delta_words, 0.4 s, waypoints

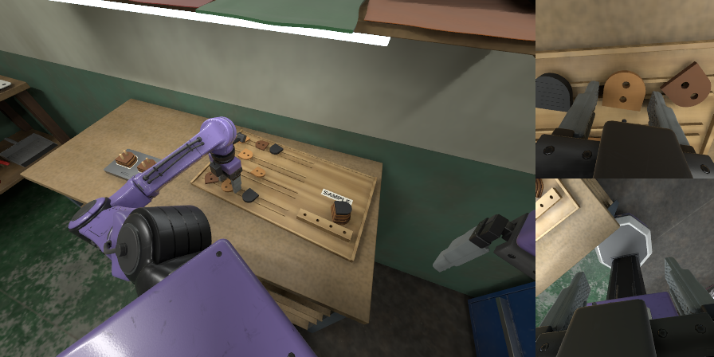R 254 269 51, 0 100 0, 64 0 -77, 94. L -127 570 446, 0 100 0, -74 0 68, 62. Base. Head 50 51. Camera 597, 0 78 63, 100 0 0

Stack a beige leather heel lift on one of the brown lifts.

R right 1 L down 1 tipaway 0 close 25 B500500499 E496497
